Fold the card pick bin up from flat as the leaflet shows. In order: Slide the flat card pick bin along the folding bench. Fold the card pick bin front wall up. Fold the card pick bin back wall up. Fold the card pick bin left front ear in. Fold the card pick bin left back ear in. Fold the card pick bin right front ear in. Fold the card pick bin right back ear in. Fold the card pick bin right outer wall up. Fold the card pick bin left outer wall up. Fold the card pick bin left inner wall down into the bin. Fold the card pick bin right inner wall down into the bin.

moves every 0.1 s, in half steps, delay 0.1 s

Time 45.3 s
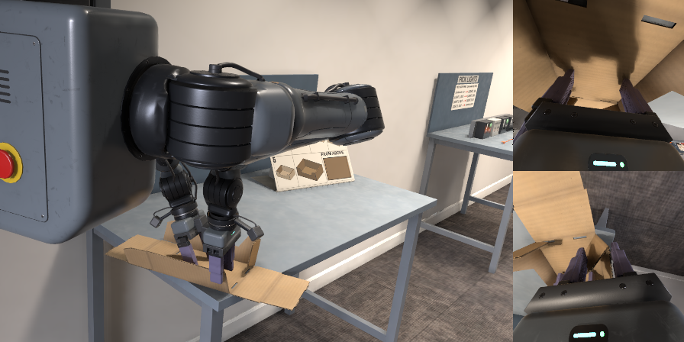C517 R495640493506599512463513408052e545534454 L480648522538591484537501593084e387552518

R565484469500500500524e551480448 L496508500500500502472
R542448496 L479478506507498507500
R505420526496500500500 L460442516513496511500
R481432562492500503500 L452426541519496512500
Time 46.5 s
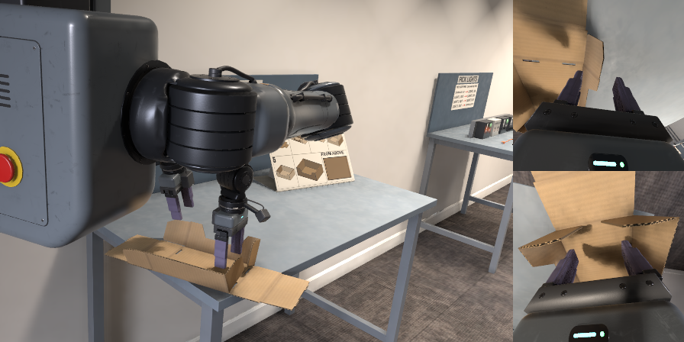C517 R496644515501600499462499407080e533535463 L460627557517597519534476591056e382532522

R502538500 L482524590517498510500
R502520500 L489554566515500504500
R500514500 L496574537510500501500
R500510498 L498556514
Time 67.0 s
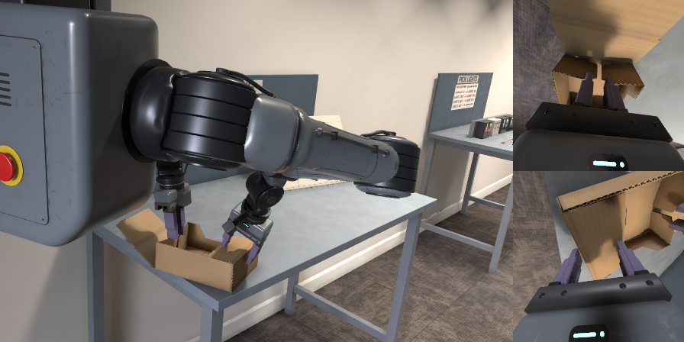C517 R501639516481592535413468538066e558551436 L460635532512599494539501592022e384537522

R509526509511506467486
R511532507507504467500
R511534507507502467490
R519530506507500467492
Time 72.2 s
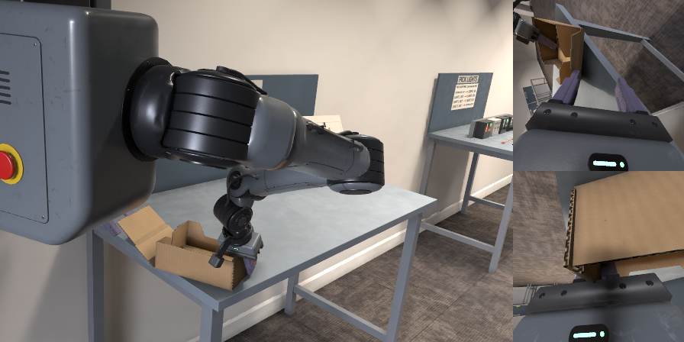C517 R508650518520588544408501540014e548555446 L423637546570565470439576524066e336555508

L558450480505500512500
L564458477503500512500
L568466477503500512500
L570476476505500512500e539490522
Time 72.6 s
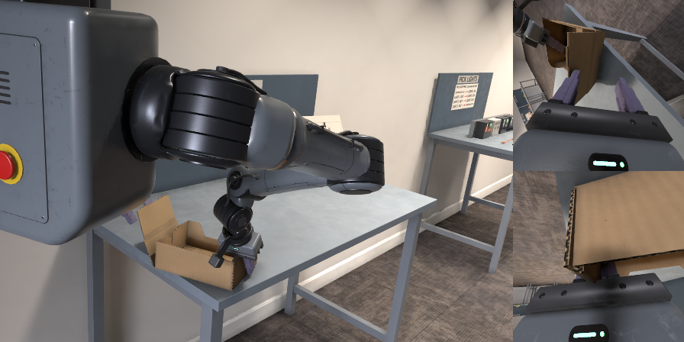C517 R508650518520588544408501540014e548555446 L436626542563572473432569526066e338552510

L568488475505502512500
L562504477503502512500
L554518480503500510500
L544530483503500508500
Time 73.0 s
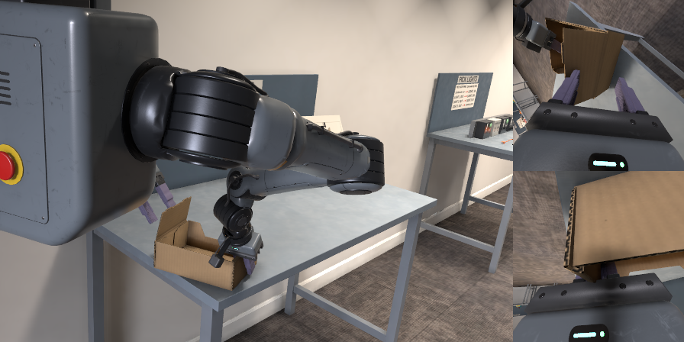C517 R508650518520588544408501540014e548555446 L451625537557579475427562529066e348551515

L535538484505500508500
L529536487509496507500
L525530489513494507500
L520522496519492512500
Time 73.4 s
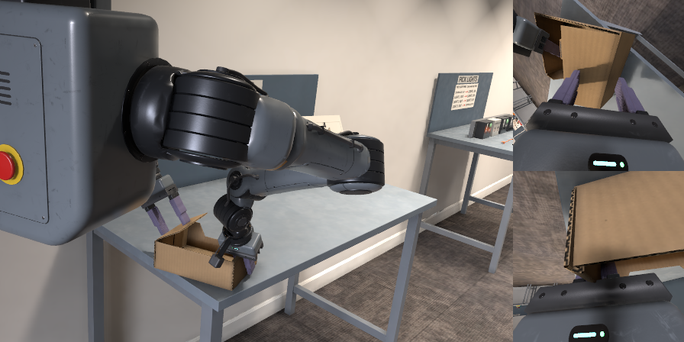C517 R508650518520588544408501540014e548555446 L458631534553583481423556530066e356554516

L514516499526490515500
L508514503528490517500e523492508
L505516508530490519494e529492509
L503518512530490519500e533496507
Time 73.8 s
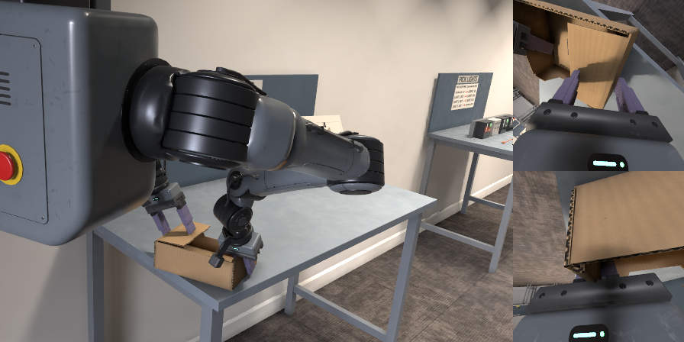C517 R508650518520588544408501540014e548555446 L461635534544590501415541534066e360554517

L499522510530492517488
L497526512532494519500
R502512500 L499530512530494519491
L498528514530496517500
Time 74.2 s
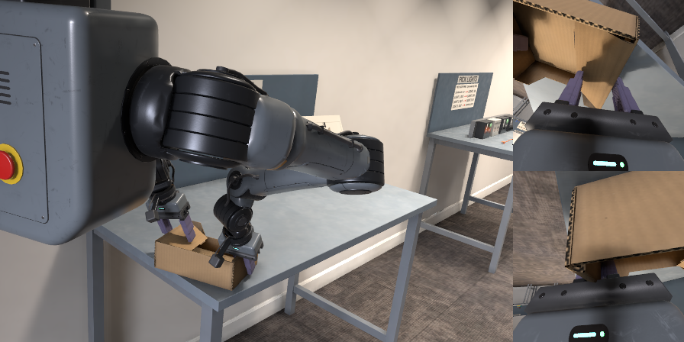C517 R509650518521588544408502540014e548555446 L461639537531592524409521536050e368554518

L496528515528498517490
L490530517526498519492
L492526517526500519485
L488518515518500516500e536504498
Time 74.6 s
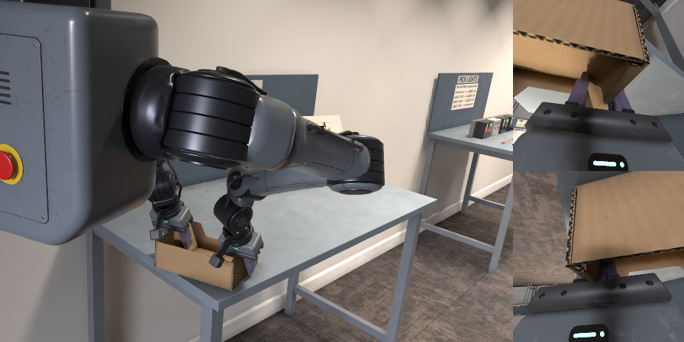C517 R509650518521588544408502540014e548555446 L461644540518588544407501537037e377557518

L485510510509500513463
L485500508505500510500
L483498506503498508500
L486496503503498508500
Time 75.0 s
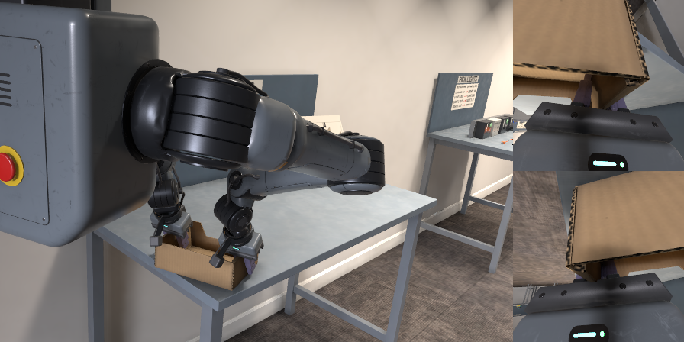C517 R509650518520588544408501540014e548555446 L459645542513586550408492538020e382557518

L496496498
L496496498
hold
hold
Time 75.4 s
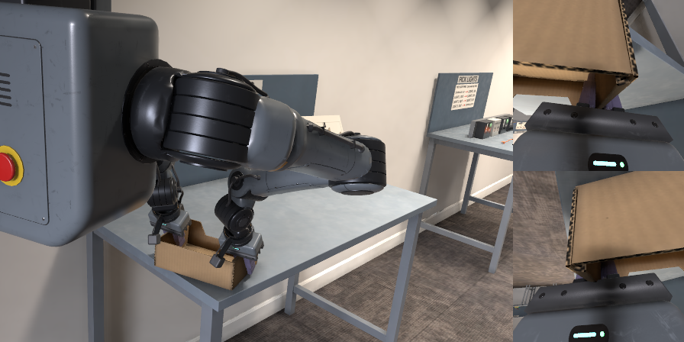C517 R509650518519588544408500539014e549555446 L458644542512586550408491537015e381557518

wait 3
L494502501
hold
hold
L494510499498498500506
L496520498497500494500
L498526498498500496500
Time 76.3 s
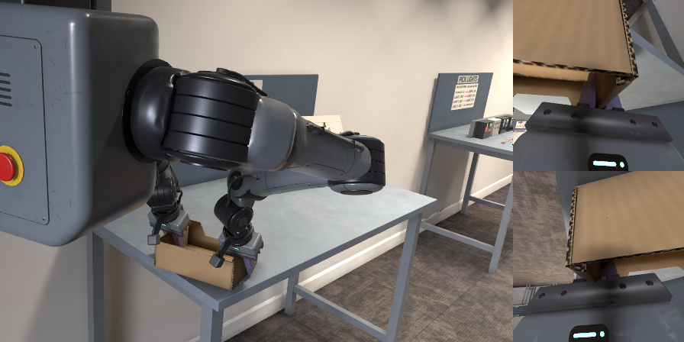C517 R508650518520588544408501540014e548555446 L458645542514586549407494537015e380557518

L498532500498498498500
L496540500
L496536498500500498500
L496536498
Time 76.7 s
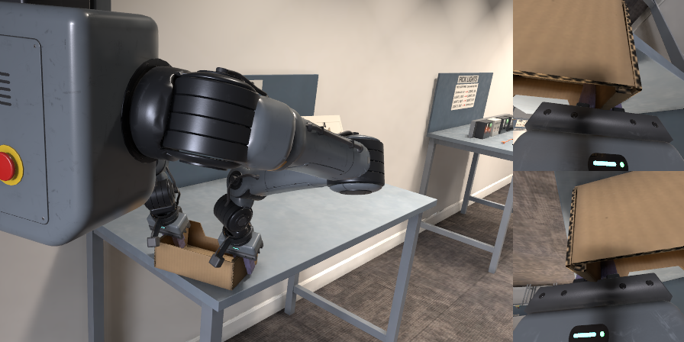C517 R508650518520588544408501540013e548555446 L458647542517587546407498537015e378558517

hold
hold
R502506498506498495500 L496518500506500497490
R500502500506496495500 L498506502e494494503
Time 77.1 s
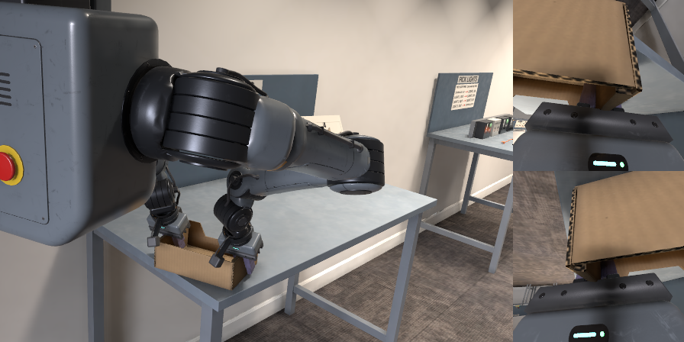C517 R508650518520588544408501540013e548555446 L458647541517588545407499537014e378559517

R503502514 L501504514506500497500
R509502531504496496500 L505504532
R516500555 L514504555
R521500564504498496532e478494522 L517504565504502500531
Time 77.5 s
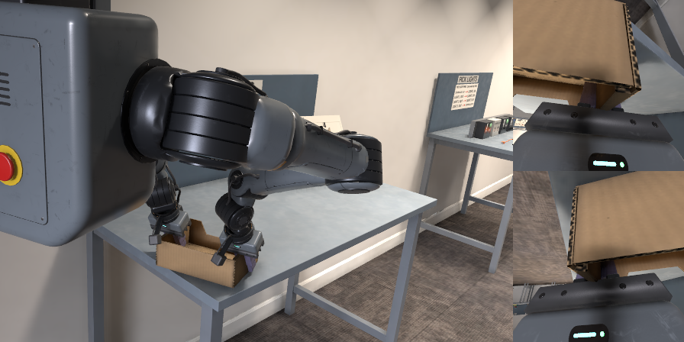C517 R509650523520587545407502538013e547555447 L459647546518587545407500536014e378557518

R518500554e478494522 L514504557
R510500539e482498516 L508504541
R504502520e491500509 L504506522
R503502508504500498500
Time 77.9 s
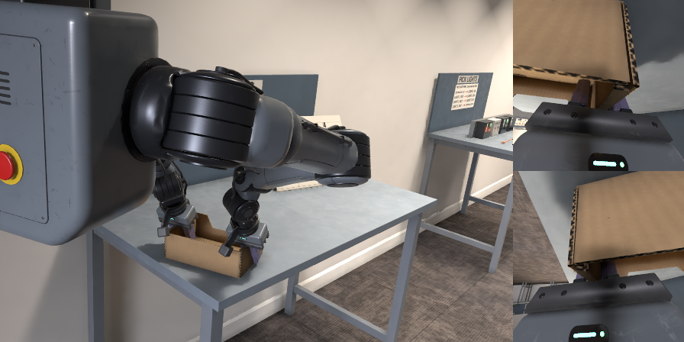C517 R512649533520587545407502538013e543554451 L462647556518587546407500537039e381556518

hold
R500504498
hold
hold
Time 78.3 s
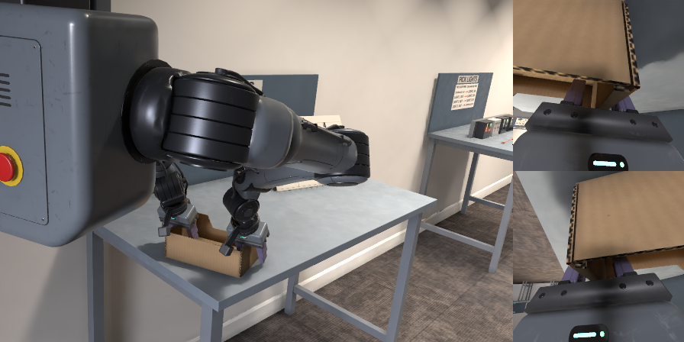C517 R513649534521586546407502538045e543554452 L462647557518587546407499537045e381556518

R494482485 L495484487
R489456471 L489458473e481478506
R484434460500500500500 L486434461e475466509
R483420456496500502500 L481420456498500500500e473464509
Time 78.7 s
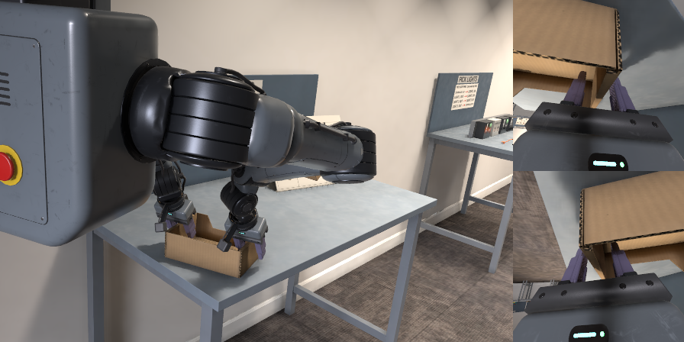C517 R511642529521586546407502538045e545552450 L460641552518587546407499537045e379554519

R485416453495500509500 L479416454490500497500e469464509
R491418455494500515500 L478418460483500494500
R509430457492500519500e544462459 L465428476481500492500
R526442459492500521500 L457438491481500490500
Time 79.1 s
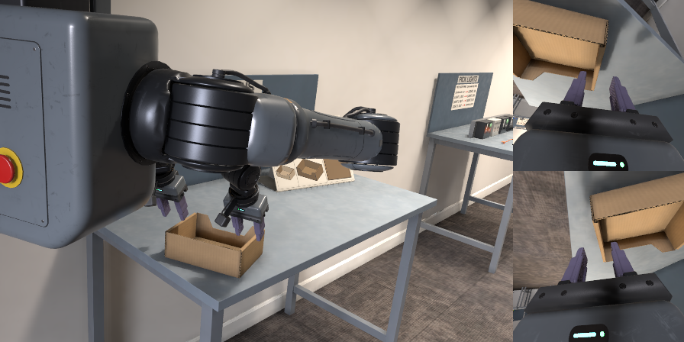C517 R508625519514589543407496537045e552544446 L455623544521590539407506537045e371546521

R527462469492500519500 L459460496483500492500
R520480478493498513500 L468478497485502494500
R511492489497498506500 L484488500
L494496503
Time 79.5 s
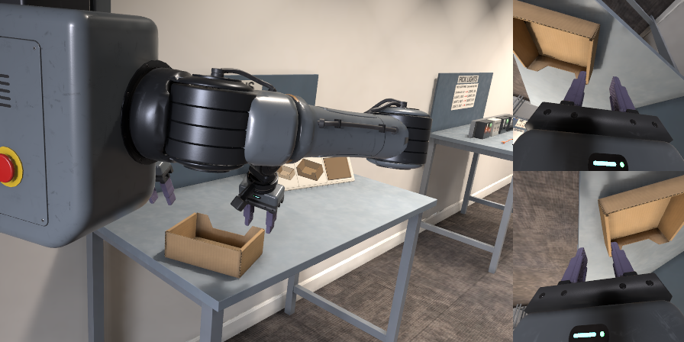C517 R513617513503592539408487537045e561539435 L447615543527592529408515537045e358542520

R502500500
hold
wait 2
R500500502 L502500500
L504500500
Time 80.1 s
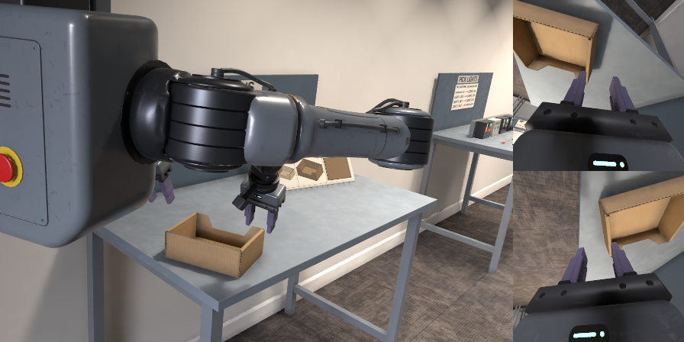C517 R514617513503592539408487537045e561539434 L447615543527592528408515537045e357542519

hold
hold
hold
hold
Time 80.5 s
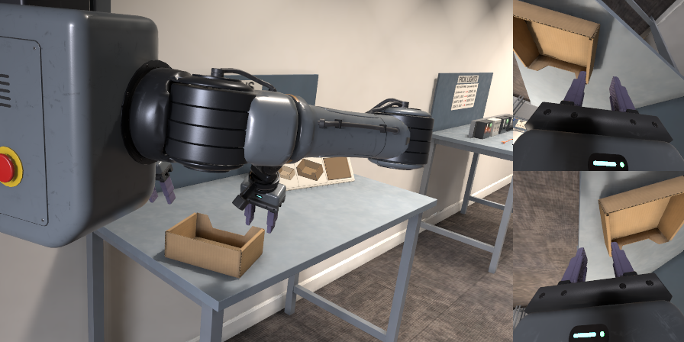C517 R514617513503592539408487537045e561539435 L447615543527592528408515537045e357542519

hold
hold
hold
hold
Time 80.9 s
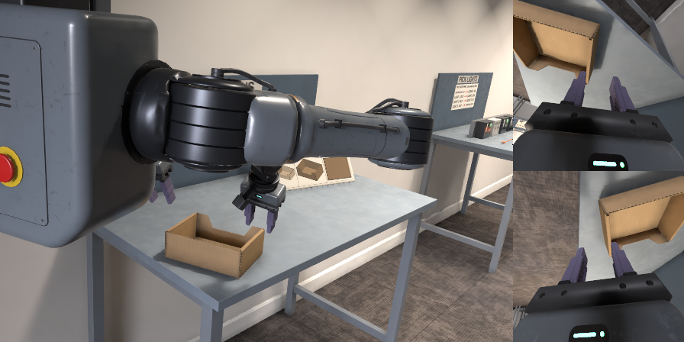C517 R514617513503592539408487537045e561539435 L447615543527592528408515537045e357542519

hold
hold
hold
hold
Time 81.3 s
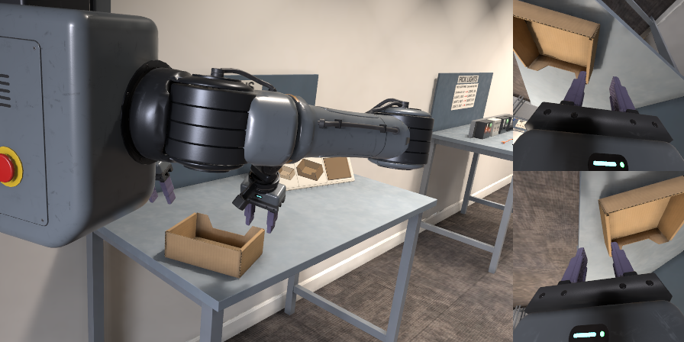C517 R514617513503592539408487537045e561539435 L447615543527592528408515537045e357542519

done
